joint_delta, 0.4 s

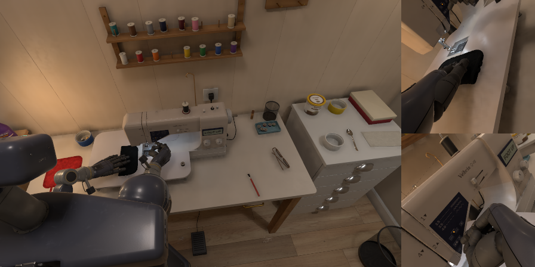R joints 23 -21 -31 116 -59 -28 131, 490 -180 913, 90 36 -24, 37 -93 0, 0, tips 21 44 80, 18 47 124, 6 43 74, -10 40 66, -22 38 60. L joints 25 -3 -35 111 27 -70 -42, 415 49 794, 15 -10 -98, -64 75 -17, 30, tips 56 -104 74, 27 -144 97, 3 -154 101, -18 -145 98, -40 -123 85. Torso joints 543. Base. Camera -173 -343 1749, 64 -5 -77, -12 -99 -4

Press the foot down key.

R500501500500501499499500t500500500i500501500m500500500r500500500l500500500 L479509479492466513545496t500500500i500501500m501506506r500500500l500500500 B500500500
